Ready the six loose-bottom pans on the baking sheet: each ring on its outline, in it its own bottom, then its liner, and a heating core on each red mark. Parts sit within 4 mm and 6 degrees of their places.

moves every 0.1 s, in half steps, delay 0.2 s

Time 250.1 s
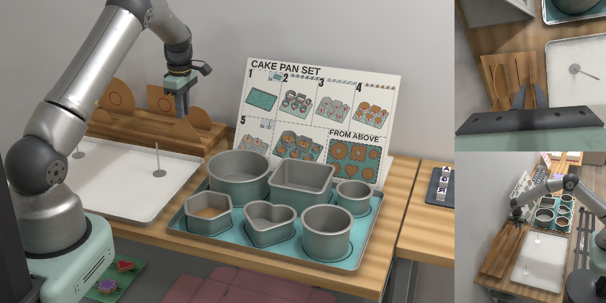C529 R466696653500600497457497410018e448595576

R499510499
R500504500
hold
hold
hold
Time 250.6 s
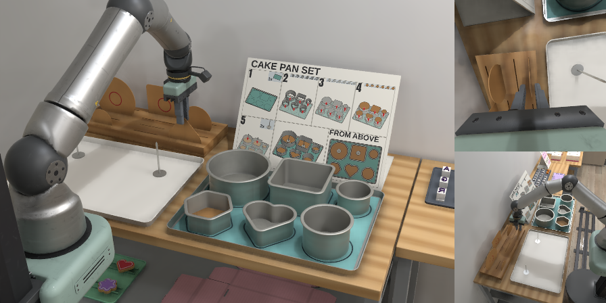C529 R466700653500600497457497410018e449596576

R500498500500500500494
hold
hold
hold
R500500500500500500488
hold
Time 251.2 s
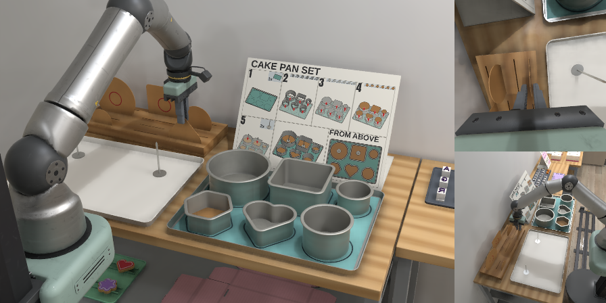C529 R466700653500600497457497410012e449596576

hold
hold
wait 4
R499490501
R499480501
R500474500
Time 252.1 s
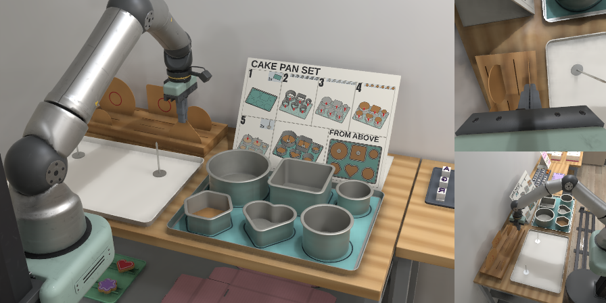C529 R466698653500600497457497410000e448596576

R503474500
R501472501
R500466503
R499456501
R500446500501502501500
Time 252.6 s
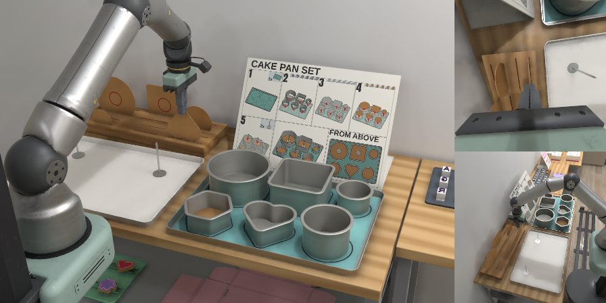C529 R466691653500600497457497410000e447592574

R503446489501508504500
R510456476500514508500e514478469
R518472465500522514500
R528486457503528517500
R528492457504530518500
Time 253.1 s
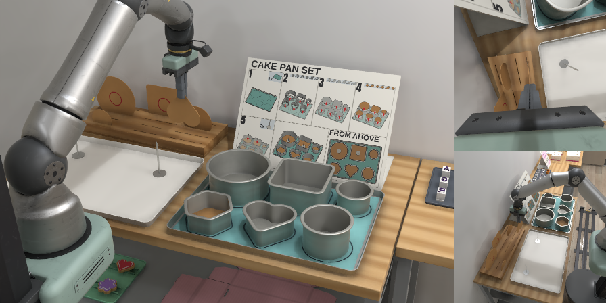C529 R468678648493600499447495415000e449586567

R527494459503530520500
R527496459502530518500
R525494460503530517500
R524492462503530517500
R522492460503530517500
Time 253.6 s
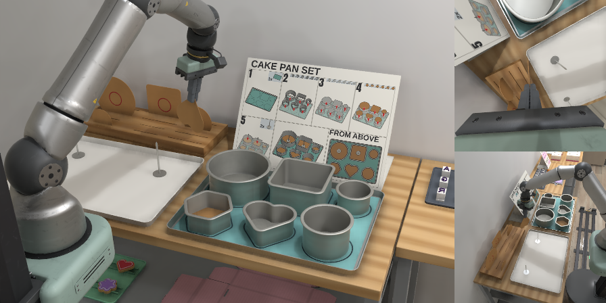C529 R476677637477597507426487434000e456582556

R524494462503530517500
R525494460503530517500
R525496460503532517500
R522496460504532516500
R522496463504530516500
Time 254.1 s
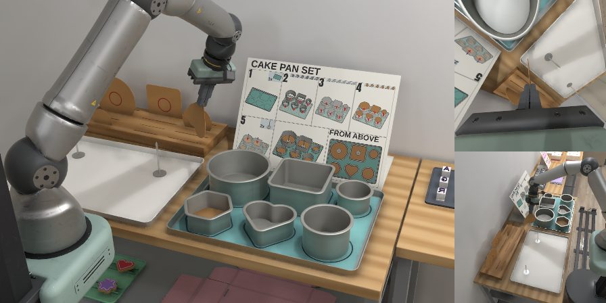C529 R483675624464591520412474460000e460578546

R525498463504530516500
R525500460503532514500e513494459
R525500460503532514500
R527498462503532514500
R527500462503532514500
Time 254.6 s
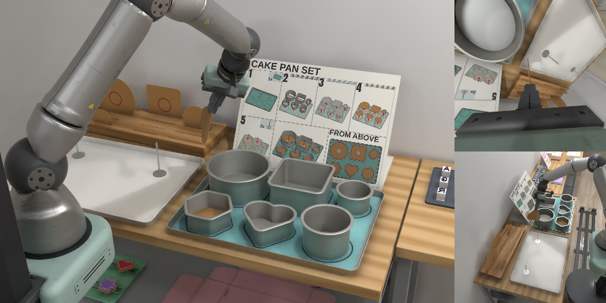C529 R490675614460585535408462487000e463576535

R524502462504532513500
R522502466504530513500
R513500479503518508500
hold
hold
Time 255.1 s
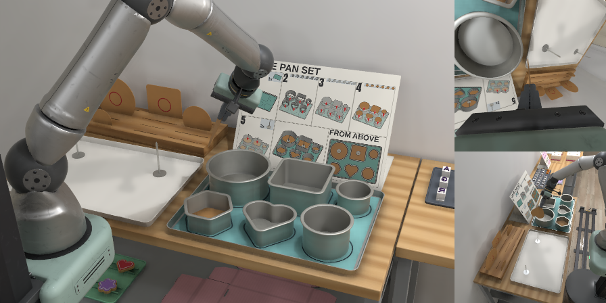C529 R495675606461579547412453507000e464574527

hold
R510502484500514506500
R518502467503528511500
R521500459504532513500
R522502460504532513500
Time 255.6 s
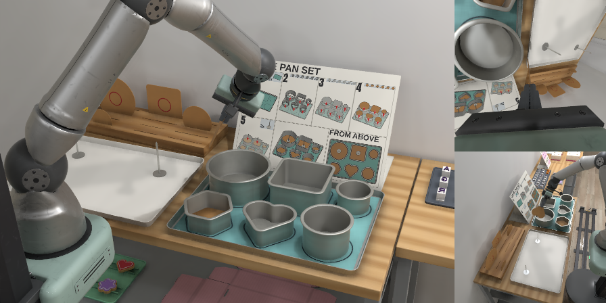C529 R497675601464577553416448518000e464573524

R522504460503534511500
R522504457503534511500
R521506456504532513500e500494463
R521508456504532513500
R522508455501534513500
